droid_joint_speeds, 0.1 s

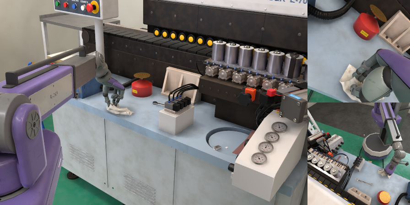R joints -77 82 219 -23 -60 48, 273 740 66, -8 -6 -99, 80 58 -10, 12, tips 15 34 122, 23 61 122, 6 61 123, -9 31 76, -18 32 67. Torso joints 491. Camera 297 -590 669, 11 90 -41, 99 -11 2

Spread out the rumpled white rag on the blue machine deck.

[-0.01, 0.12, -0.057, -0.12, 0.00, 0.03, 0.82, -0.002, -0.014, 0.002, -0.001, 0.015, -0.003, 0.000, 0.015, -0.001, 0.000, 0.000, 0.000, 0.000, 0.000, 0.000, 0.000]
